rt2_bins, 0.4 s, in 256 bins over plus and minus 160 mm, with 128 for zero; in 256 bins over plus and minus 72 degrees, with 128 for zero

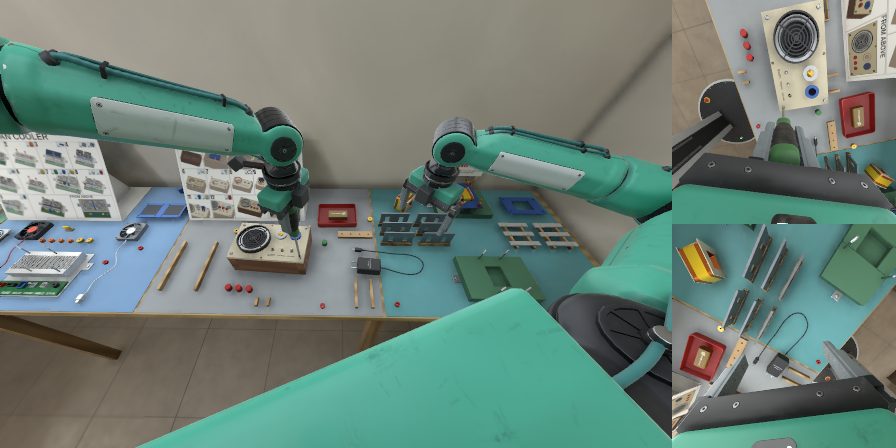R 424 -373 185, 0 0 -100, -94 -34 0, 110. L 486 -49 225, 3 3 -100, 71 -70 0, 29. Base. Head -20 49. Camera 128 -29 611, 62 -23 -75, -34 -94 0

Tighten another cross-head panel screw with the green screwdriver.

0 128 128 128 128 128 128 0 130 126 124 128 129 64 255 128 128 128 128 128
